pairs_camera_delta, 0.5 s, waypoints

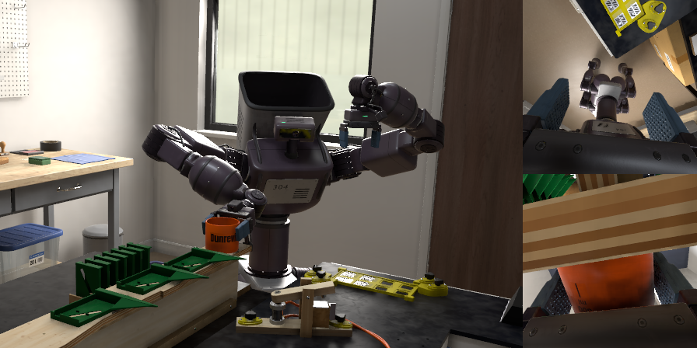R -105 151 1674, -46 36 -81, 89 12 -45, 94. L 302 -94 1915, -4 98 18, -96 1 -28, 94. Camera 654, 4 -98 -18

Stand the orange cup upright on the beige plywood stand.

R: position x=+34 y=-35 z=+56 rotation rx=-0.2 ry=+0.1 rz=-0.1 | L: position x=+0 y=+0 z=+0
